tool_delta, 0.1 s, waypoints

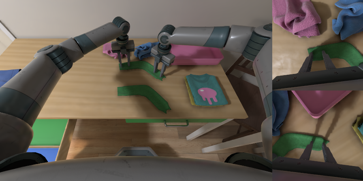R 142 582 510, 0 100 0, 69 0 -72, 40. L -76 584 587, 0 100 0, 99 0 14, 41. Base. Head 0 57. Camera 1364, 0 84 54, 100 0 0

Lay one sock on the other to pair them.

R500500505500500499500 L500500506 B500500500 E504499
